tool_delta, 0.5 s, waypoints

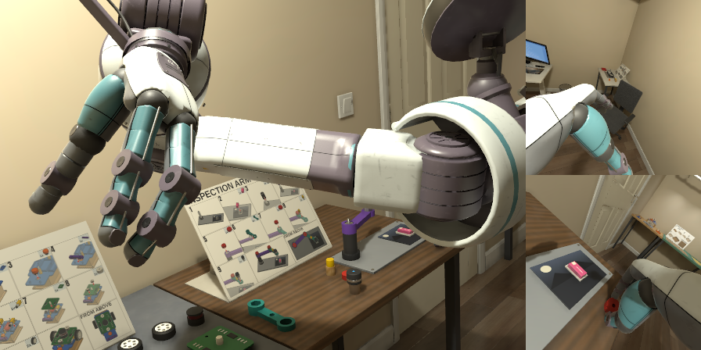R 451 693 1597, -1 100 1, 51 0 86, 15, tips 21 33 153, 23 83 155, 9 54 89. L -157 137 432, -53 70 -48, -67 0 74, 119, tips 21 14 152, 30 -130 154, 6 -130 154. Base. Camera 720, -3 27 96, 99 10 0

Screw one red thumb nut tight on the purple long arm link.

R552457407500500440485t501508499i501492498m500500493 L500500500t500500500i500500500m500500500 B500500500
